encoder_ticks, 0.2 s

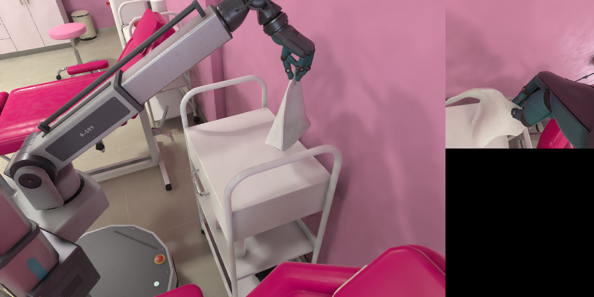R joints 54 119 273 -19 -87 28, 459 -639 1080, 0 0 -100, 6 -100 0, 2, tips 14 33 123, 23 49 119, 9 52 125, -8 28 65, -17 31 56. Torso joints 412. Camera -300 -795 1453, 68 36 -63, 42 -90 -7
2659,3406,273,1830,1055,2369,2,14,33,123,23,49,119,9,52,125,-8,28,65,-17,31,56,412

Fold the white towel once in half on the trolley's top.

2659,3406,273,1831,1055,2369,0,18,56,114,21,42,116,5,38,118,-8,28,63,-16,31,58,412
